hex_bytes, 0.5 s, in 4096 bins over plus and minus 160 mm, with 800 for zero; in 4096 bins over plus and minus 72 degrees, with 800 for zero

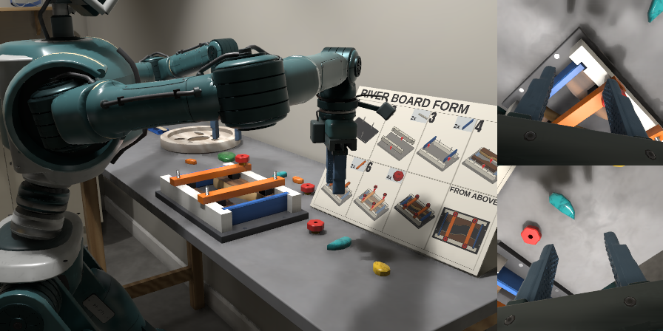R 150 314 917, 0 100 0, 4 0 -100, 50. L -63 321 1325, 1 100 0, 92 -1 -40, 52. Base. Camera 456, -1 29 96, 100 2 0

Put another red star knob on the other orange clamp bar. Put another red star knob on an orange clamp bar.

8008008008008008008A9AE03737F28067FD5FE7FC800800800
